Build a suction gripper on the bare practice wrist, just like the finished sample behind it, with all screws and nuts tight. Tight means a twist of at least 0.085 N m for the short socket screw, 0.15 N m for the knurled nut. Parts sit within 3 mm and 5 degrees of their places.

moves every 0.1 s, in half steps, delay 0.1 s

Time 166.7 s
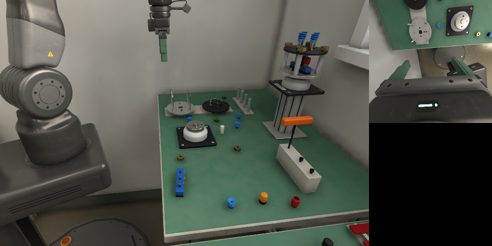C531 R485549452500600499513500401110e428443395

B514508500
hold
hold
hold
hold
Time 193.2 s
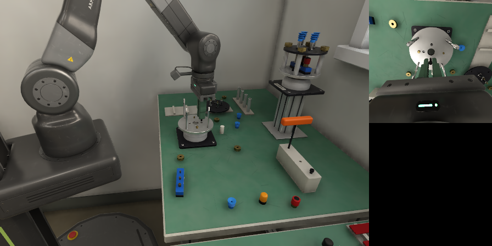C531 R515591411500600500475500597009e465455404

R498504499
R498502499
R498502499
hold
R499500502
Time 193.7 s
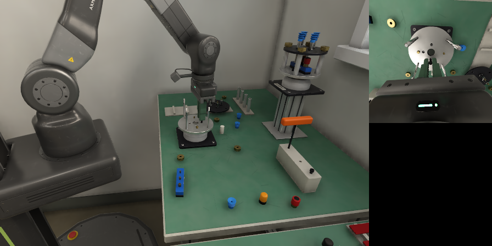C531 R515593411501600500475500597009e466456404

R498500499
R497500497
hold
R499500497
R500500500
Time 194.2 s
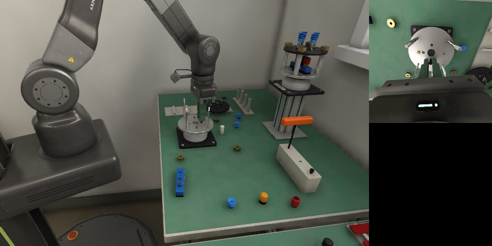C531 R515593411501600500475500597009e466456404

R500502500
hold
R498502499
R498502499
hold
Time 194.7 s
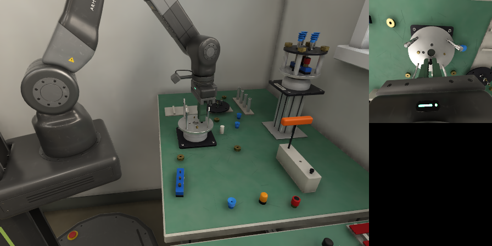C531 R515594411501600500475500597009e467456404

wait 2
R498500499
R498502499
R498504499
R498504499
R499506502
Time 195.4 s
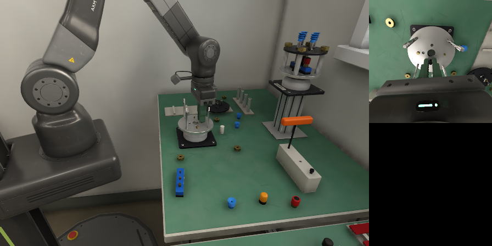C531 R515594411501600500475500597009e467457405

R499506502
hold
hold
R498504499
R498498499
R498488499
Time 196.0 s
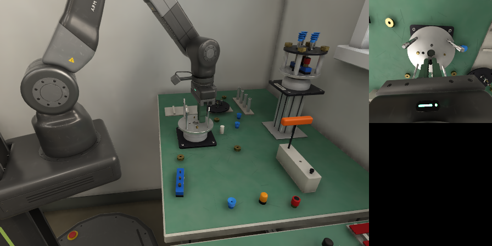C531 R515594411501600500475500597009e467457405

R498478499
R498480499
R498486499
hold
hold
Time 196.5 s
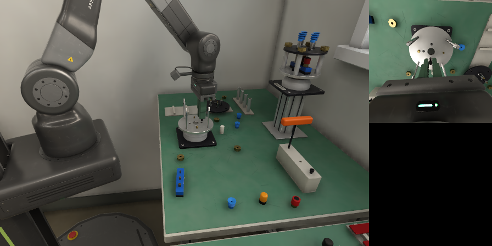C531 R515591411501600500475500597009e464455403

hold
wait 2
R496502499503500499500
R497506497
R499506497
R498506499
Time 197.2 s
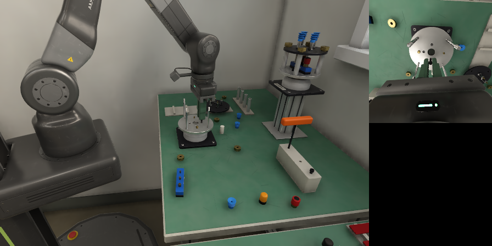C531 R515592411501600501475499597009e465455403

R500504500
hold
hold
R497500501
R496500500
R496500499
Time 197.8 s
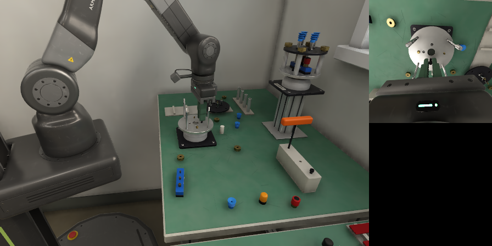C531 R515593411501600501475499597009e466456404

R499500497
R499502497
hold
R500502500
R498502499
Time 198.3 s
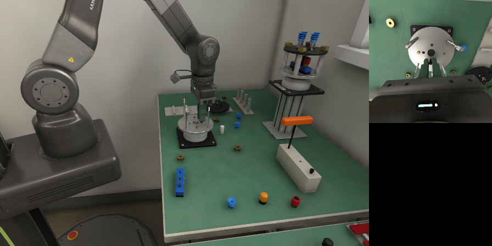C531 R515593411501600502475499597009e466456404

R498502499
hold
hold
hold
R498502499
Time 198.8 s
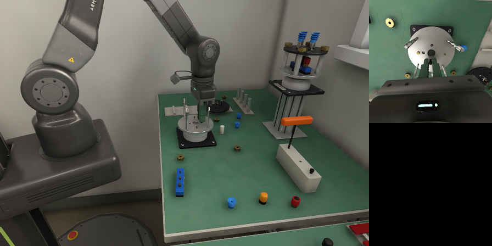C531 R515594411501600501475499597009e467456404

R498504499
R498504499
R497502501
R497504501
R497508501
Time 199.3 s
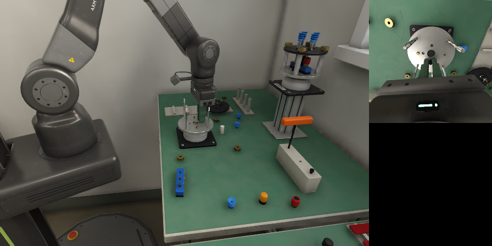C531 R515594411501600501475499597009e467457404

hold
R498508499502500501500
hold
hold
R500502500500550500500
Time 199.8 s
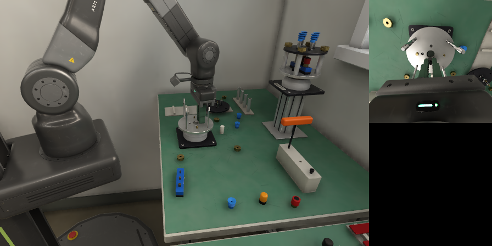C531 R515595411501600502475498597009e468457405

R500502500500598500500
R502502501500616500500
R502502501500618500500
R503502499500618500500
R501502498500618500500
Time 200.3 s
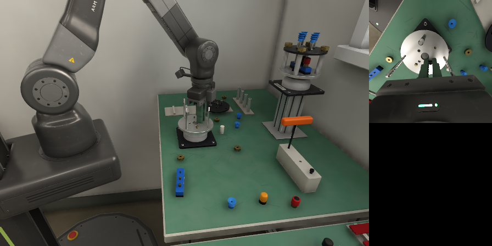C531 R515595412502600500570498571009e467457405

R503502499500618500500
R503502499500618500500
R501500498498618499500
R501500498500618500500
R501500498500618500500
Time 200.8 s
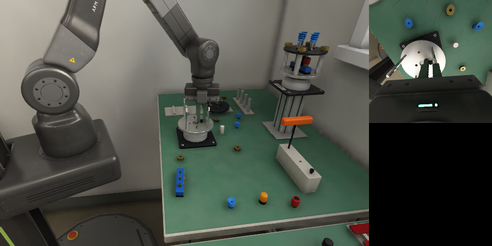C531 R516595412501600498595498469009e468457406

R501500498500616500500
R501500496500616500500
R500502496500618500500
R500502496500618500500
R500502496500616500500
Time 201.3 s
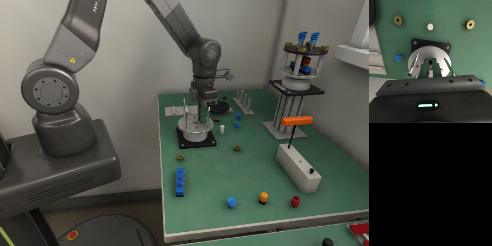C531 R516595411499600498514499401009e469458406

R500502496500616500500
R498502495500616500500
R498502495500616500500
R498502495500618500500
R497502497498618499500
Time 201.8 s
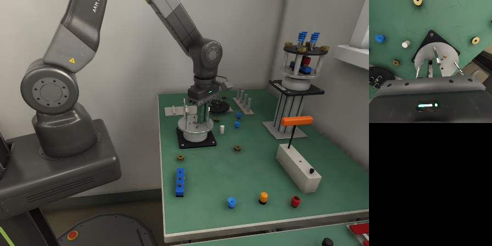C531 R516595411498600501418499443009e469458405

R497502497498616499500
R497502497500616500500
R497502497500618500500
R496502499500618500500
R496500499500610500514
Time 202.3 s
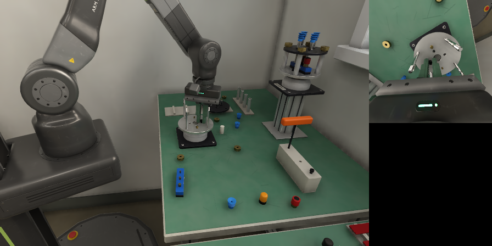C531 R515595411499600503413498549009e468457404

R496500499498574499509
R499500497498526499500
R499500497500462500500
R501498498500408500500
R500498500500386500500
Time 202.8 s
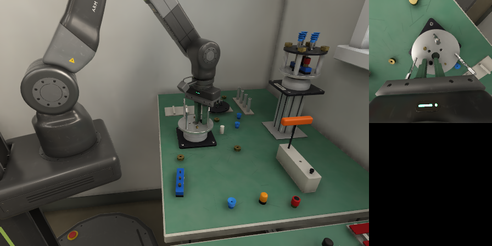C531 R515596411500600502412499548018e468457404

R500500500500382500500
R500500500500382500500
R500498500498382499500
R499498502501382498500
R499498502500382500500
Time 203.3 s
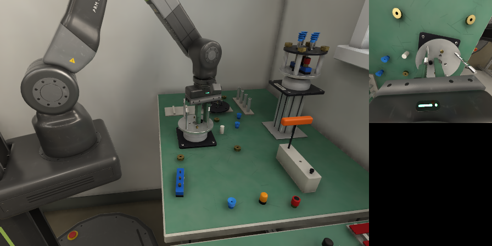C531 R515596411499600500419499442018e469458405

R498498499500382500500
R497500501500380500500
R497500501501382498500
R498498499501382498500
R498498499500382500500
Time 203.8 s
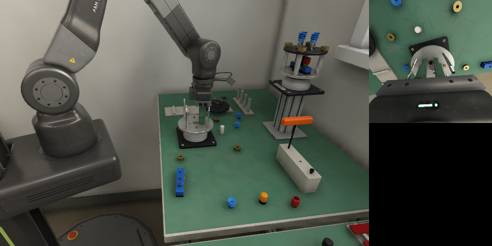C531 R516596411500600499517499402018e468457405

R498498499500382500500
R498498499500382500500
R496498499500382500500
R496500499500382500500
R498500499500382500500
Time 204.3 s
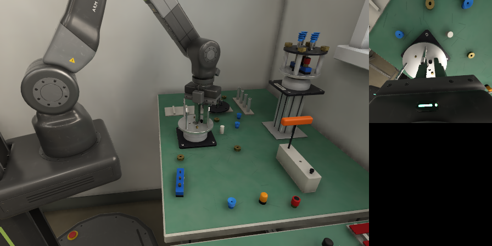C531 R515595411500600499596500473018e468457405

R498498499500382500500
R498498499500382500500
R498500499500380500500
R500500500500380500500
R500500500500382500500
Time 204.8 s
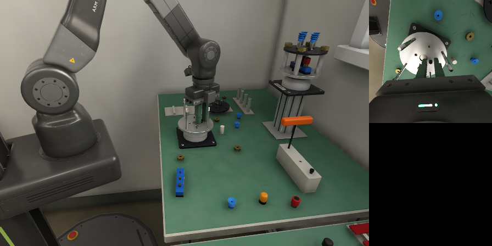C531 R516596411500600500566500575018e468458405

R498500499500390500482
R498498499500426500500
R498498499
R498498499500536500500
R498498499500592500500
